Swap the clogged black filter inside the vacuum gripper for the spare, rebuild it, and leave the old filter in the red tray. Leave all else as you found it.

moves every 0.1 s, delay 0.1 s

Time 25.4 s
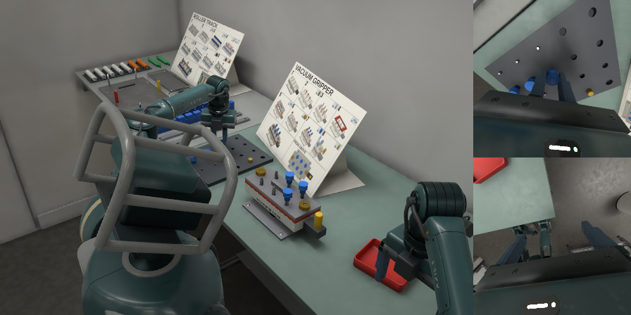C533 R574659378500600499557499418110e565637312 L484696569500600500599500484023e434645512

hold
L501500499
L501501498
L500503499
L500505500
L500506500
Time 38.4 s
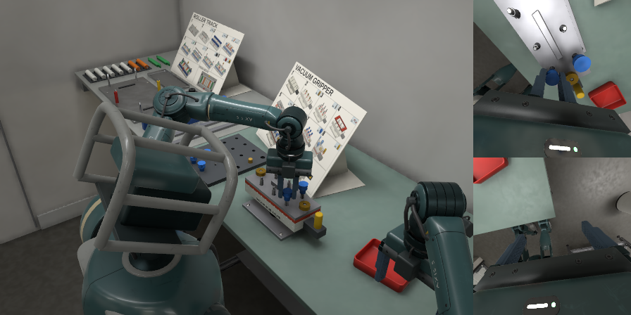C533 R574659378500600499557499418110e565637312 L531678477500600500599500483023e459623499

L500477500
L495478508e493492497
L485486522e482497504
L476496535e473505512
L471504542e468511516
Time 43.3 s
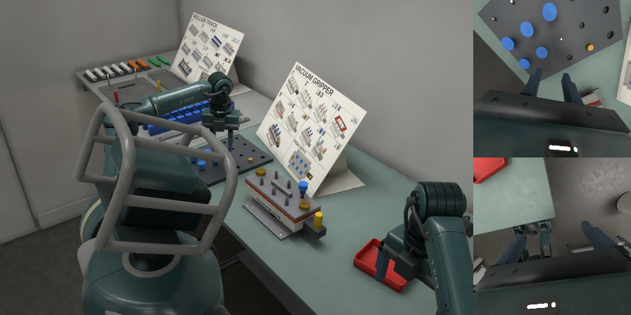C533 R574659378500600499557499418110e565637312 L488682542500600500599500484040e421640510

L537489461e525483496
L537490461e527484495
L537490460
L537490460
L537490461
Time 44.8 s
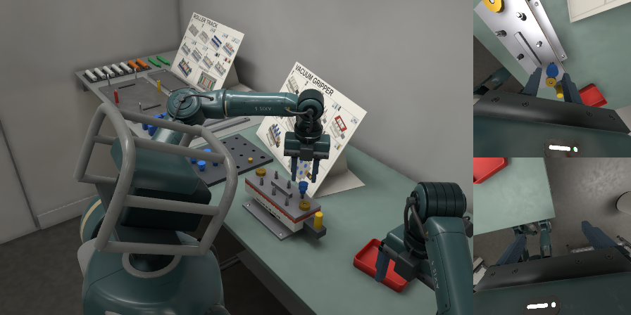C533 R574659378500600499557499418110e565637312 L542672485500600500599500484040e468623494

L500512500
L500506500
hold
hold
hold
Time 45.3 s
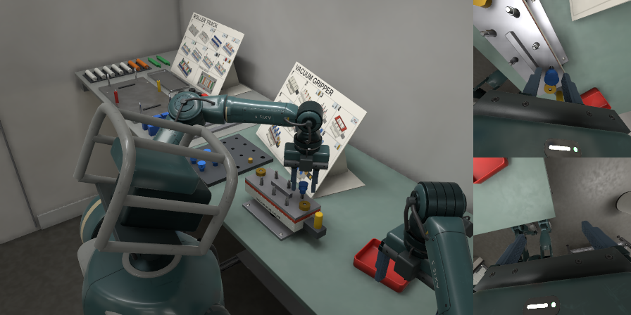C533 R574659378500600499557499418110e565637312 L542678485500600500599500484040e468625495

L499500500500500500476
L499500501
hold
L500499500
L500497500
L500493500
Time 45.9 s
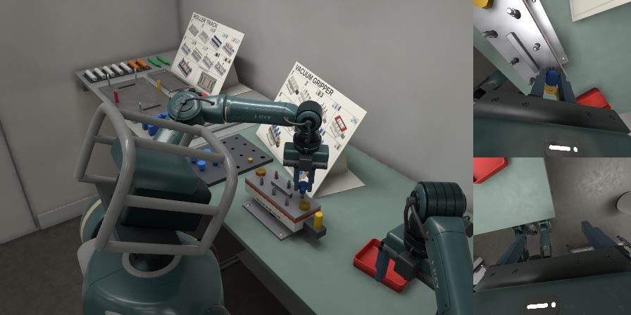C533 R574659378500600499557499418110e565637312 L542678485500600500599500484024e468625496

L500482500
L498474502500500500490
L489481514
L480492528e480498510
L473501539e473503515
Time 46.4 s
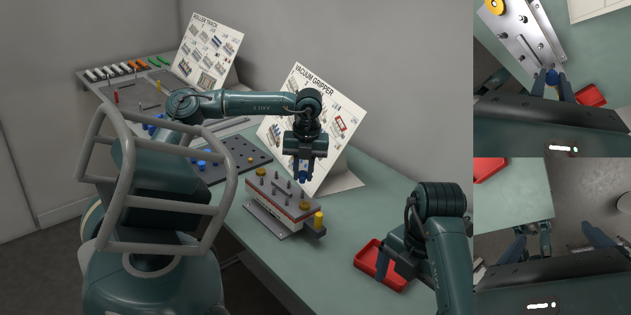C533 R574659377500600499557500418110e565637312 L540670488500600500599500484023e466623495

L470506543e470508518
L468509546e470510517
L468509546
L468508545
L468509546
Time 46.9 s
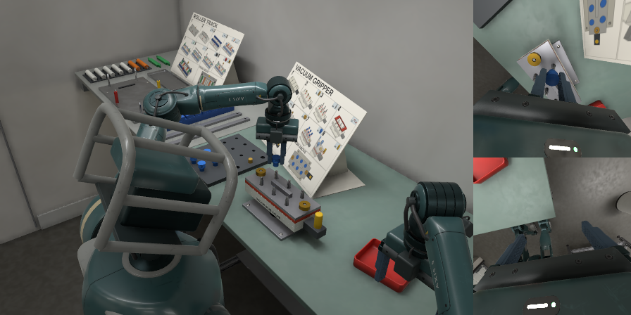C533 R574659378500600499557500418110e565637312 L524673511500600500599500484023e450627504

L469509546
L469508545e480510507
L468508546e482508505
L469509545e485508504
L470513544
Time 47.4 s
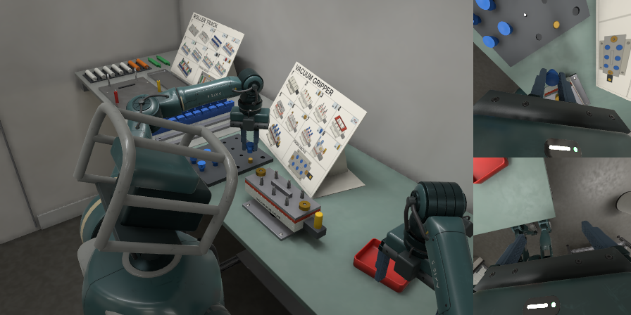C533 R574659378500600499557500418110e565637312 L506677536500600499599500484023e437634509

L471518541
L477523533
L483527525
L490527515
L495524507
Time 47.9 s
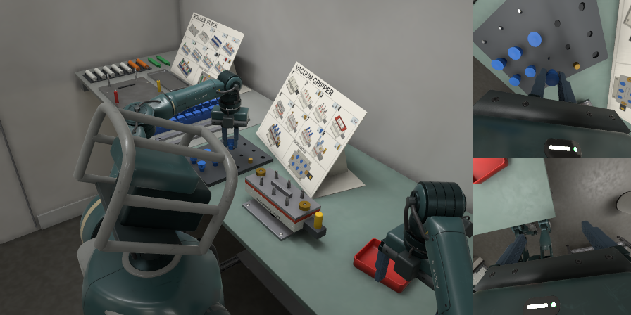C533 R574659378500600499557500418110e565637312 L492688556500600499599500484023e433641511

L499516502
L500510500
hold
L500501500
hold
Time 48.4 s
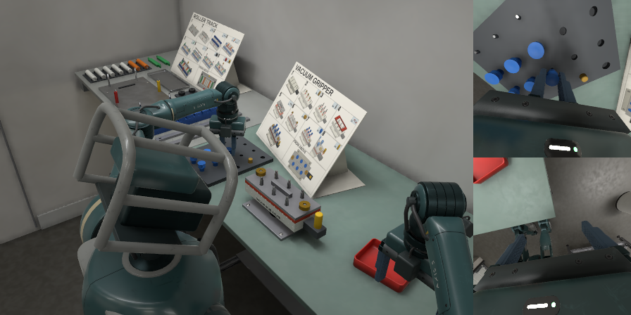C533 R574659378500600499557499418110e565637312 L491696558500600500599500484023e431644512

hold
L500503500
L500505500
L500506500
L500506500
L500505500
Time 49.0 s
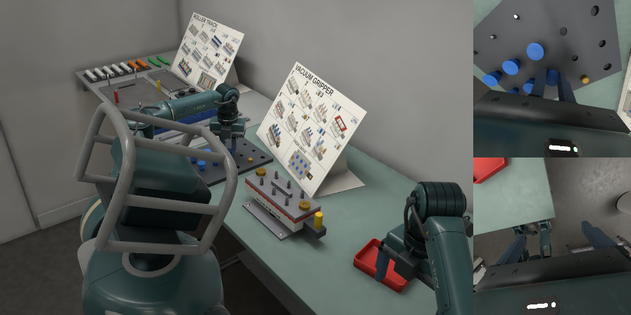C533 R574659378500600499557499418110e565637312 L491698558500600500599500484023e431644512

L500504500
hold
L500501500
hold
hold
L500500500500501500522
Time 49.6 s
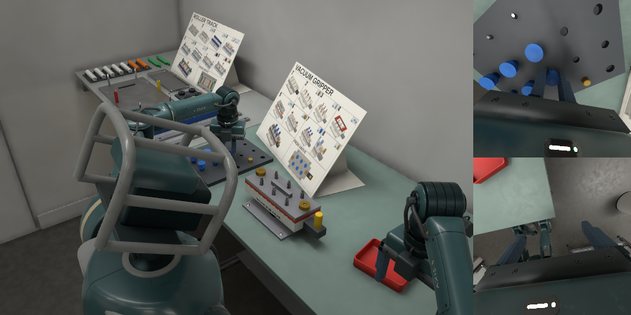C533 R574659378500600499557499418110e565637312 L491700558500600500599500484023e431645512

hold
L500500500500500500500
hold
hold
hold
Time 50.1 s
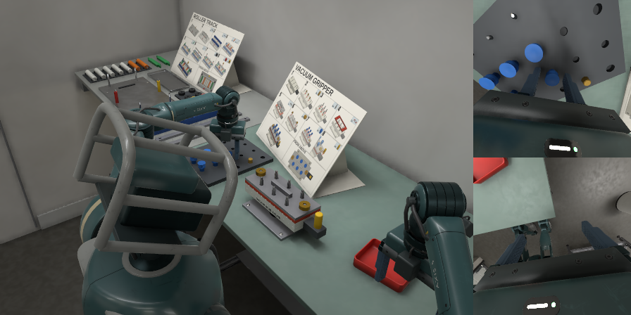C533 R574659378500600499557499418110e565637312 L491700558500600500599500484045e431645512

L500498500
L501489499
L502478498500501500500
L504465492500506500500e503484496
L508458484500512500500
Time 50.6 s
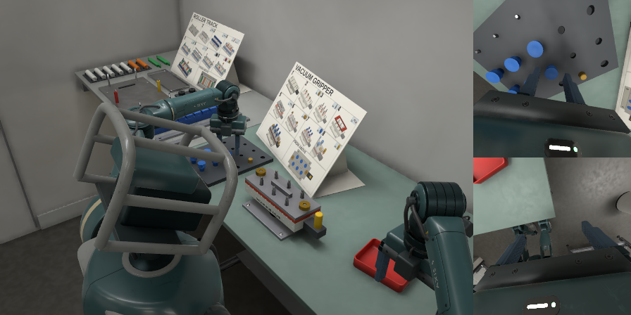C533 R574659378500600499557499418110e565637312 L492693557500600500598500482045e431644512

L514460474500518500500
L518467465500522501500
L521476459500524501500
L524483455500524500500
L525488453500524500500e509488495
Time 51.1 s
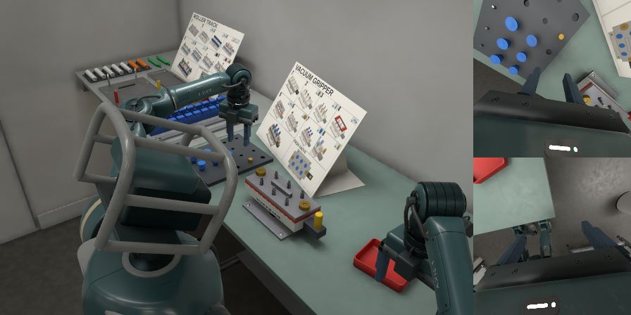C533 R574659378500600499557499418110e565637312 L501675539500600500585501447045e433635509

L525491453499524500500
L525495454499524500500
L523502457500522500500
L517514469500516500500
L510524482499510500500
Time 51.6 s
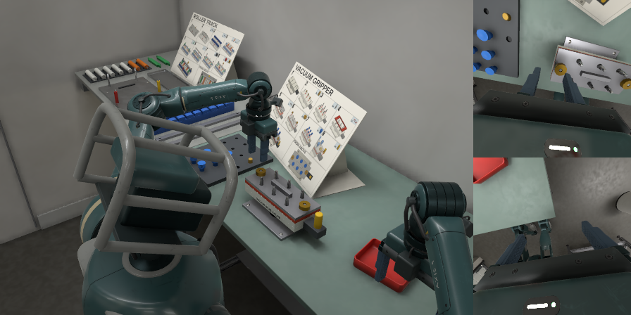C533 R574659378500600499557499418110e565637312 L514673515500600501554501416045e440631507

L504527492
L501523498e498504502
L499516500e498504502
L500509500e498503501
L500504501
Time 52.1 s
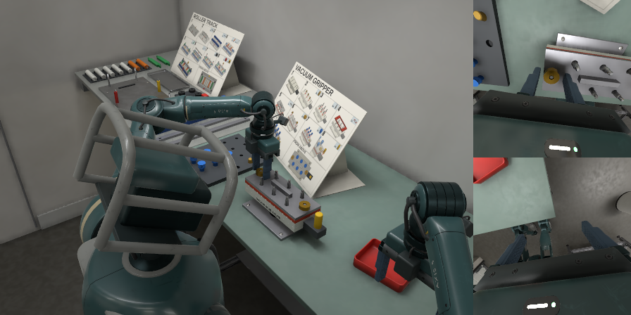C533 R574659378500600499557499418110e565637312 L516684512500600500549500413045e441634509

hold
hold
L499500500500500500475
hold
L499500500500495500500
L500500501500486500500
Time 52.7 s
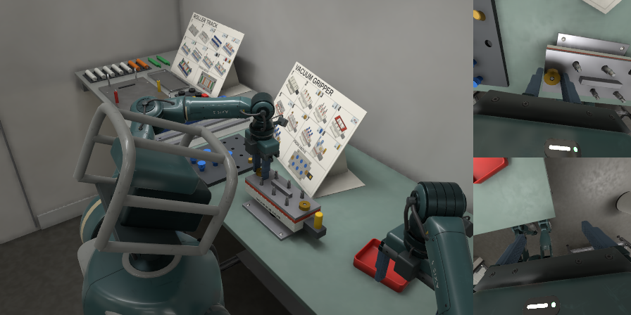C533 R574659378500600499557499418110e565637312 L515685512500600500550500413031e441635509

L500500501500468500500
L500500501500450500500
L500500501500442500500e499492497
L500500501500440500500
L500500501500441500500
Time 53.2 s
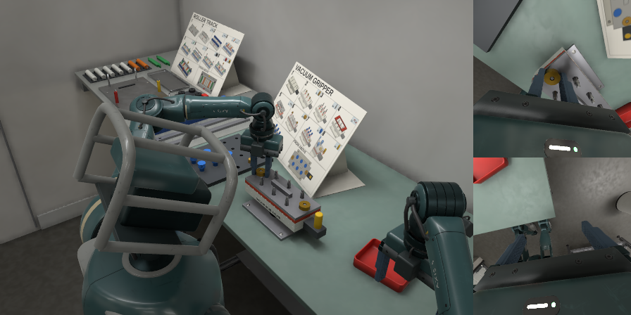C533 R574659378500600499557499418110e565637312 L515685512500600500597500474029e440633508

L500500501500441500500e499492496
L500500501500441500500
L499500501500440500500
L499500501500440500500
L499500501500441500500e499499500
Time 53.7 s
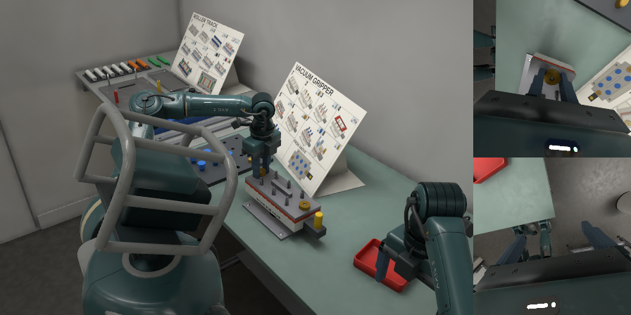C533 R574659378500600499557500418110e565637312 L516685512500600500565500576029e441629506

L499500501500441500500
L499500501500441500500e499502501
L499500501500441500500
L499500500500441500500e499502501
L499500500500441500500
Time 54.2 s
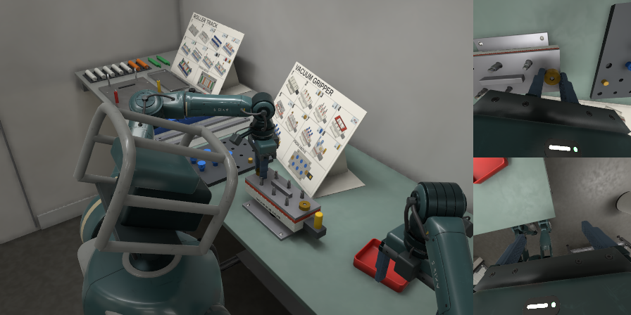C533 R574659378500600499557500418110e565637312 L516685512500600500461500592029e441629506

L499500500500441500500
L499500500500441500500e499502501
L499500500500441499500
L499500500500441499500
L499500500500441500500e500500500
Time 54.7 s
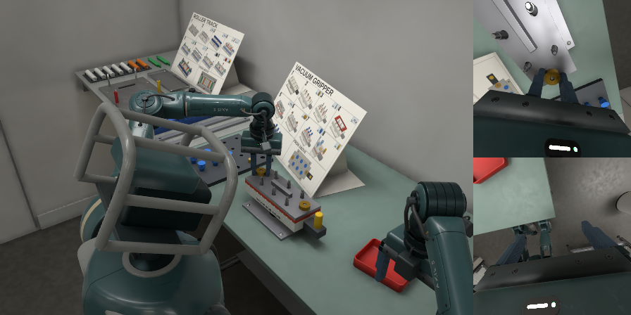C533 R574659378500600499557499418110e565637312 L515685512500600500400500505029e440629506

L500500500500441500500
L500500500500441500500
L500500500500441499500
L500500500500446499500
L500500500500466500500
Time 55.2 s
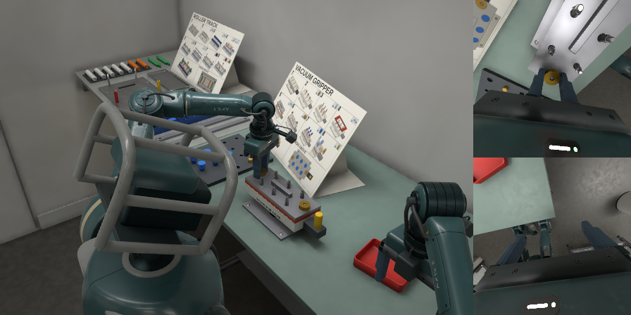C533 R574659378500600499557499418110e565637312 L515685512500600500451500413029e441627505

L500500500500488500500
hold
hold
L500500500500506500514
L500500500500514500509
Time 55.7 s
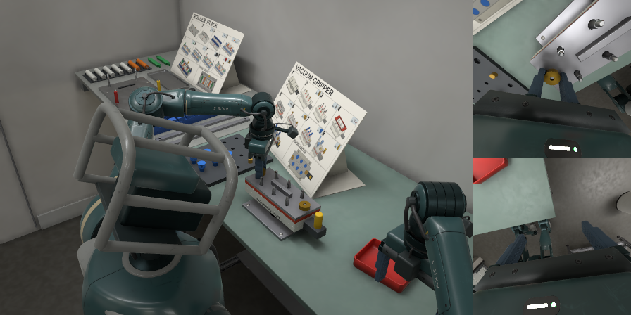C533 R574659378500600499557499418110e565637312 L515685512500600500469500405029e441626505

L500500500500531500500
L500500500500547500500
L500500500500553500500e499506503
L500500500500554500500
L500500500500555500500
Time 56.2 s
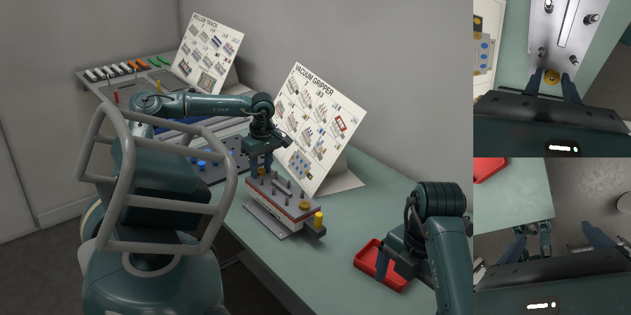C533 R574659378500600499557499418110e565637312 L515685512500600500413500451038e440629506

L500500500500554500500
L500500500501554500500e500504502
L500500500501554500500
L500500500500555500500
L500501500500555500500
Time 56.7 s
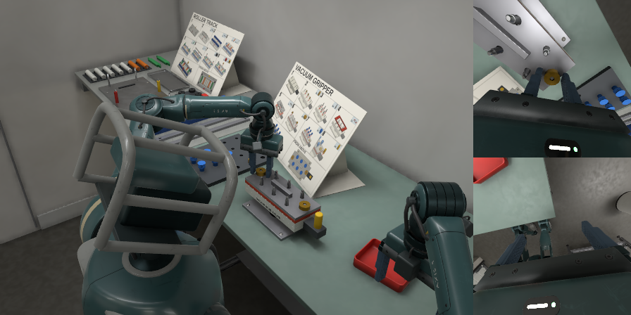C533 R574659378500600499557499418110e565637312 L515685512500600500414500551038e440632508

L500500500500555500500e500503501
L500500500500555500500
L500500500500554500500
L500500500500555500500
L500500500500555500500
